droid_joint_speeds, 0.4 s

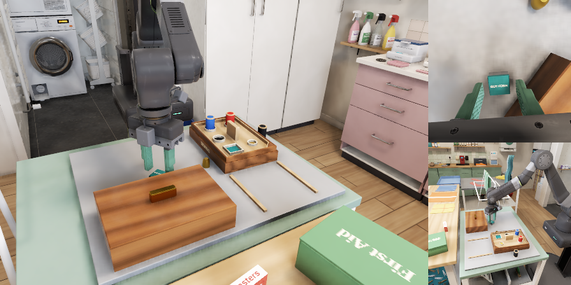R joints 8 50 71 0 58 45, 627 -145 51, 0 0 -100, 80 60 0, 46. Torso joints 455. Base. Camera 1202 -292 435, -79 39 -48, 43 90 2

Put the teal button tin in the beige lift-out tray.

[0.00, 0.05, 0.01, 0.00, -0.06, 0.00, 0.58, 0.000, 0.000, 0.000, 0.000]
